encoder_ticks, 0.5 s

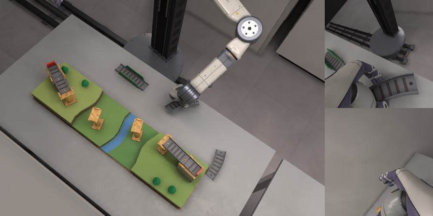R joints 40 40 -49 141 9 -61 148, 482 -15 1173, 37 93 -4, 91 -37 -21, 96, tips 15 -12 123, 21 106 124, 4 106 125, -13 107 122, -28 104 102. L joints 19 80 -48 89 102 -73 -111, 333 503 801, 0 26 -97, 36 90 24, 39, tips 15 -20 124, 24 -73 125, 6 -74 125, -10 -41 57, -22 -41 52. Torso joints 736. Base. Camera 889 782 2033, -34 -24 -91, -70 71 8
2500,2507,1495,3655,2149,1353,3732,96,15,-12,123,21,106,124,4,106,125,-13,107,122,-28,104,102,2261,2959,1501,3060,3210,1218,788,39,15,-20,124,24,-73,125,6,-74,125,-10,-41,57,-22,-41,52,736,0,0,2048

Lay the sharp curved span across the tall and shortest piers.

2500,2506,1495,3654,2149,1353,3732,96,15,-12,123,21,106,124,4,106,125,-13,107,122,-28,104,102,2151,3096,1493,3209,3306,1683,1162,24,17,-36,121,23,-64,123,6,-67,123,-11,-42,56,-21,-41,51,736,0,0,2048
